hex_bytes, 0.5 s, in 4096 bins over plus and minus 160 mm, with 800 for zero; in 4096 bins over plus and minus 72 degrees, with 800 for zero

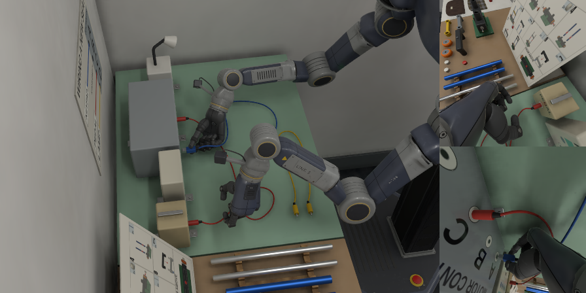R -105 1252 1029, -56 4 -83, 12 99 -3, 3, tips 15 33 124, 16 57 126, 7 45 65, -10 42 57, -21 41 52. L -14 1164 761, -48 81 32, -11 -43 90, 15, tips 17 -26 106, 17 -68 108, 6 -43 74, -10 -40 66, -22 -39 59. Base. Camera 1306, -1 77 64, 100 2 0

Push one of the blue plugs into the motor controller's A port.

85980582B821801807FF3800800800800800800800800800800800800800800800800800800800800800D70800800800800800800800800800800800800800800800800800800
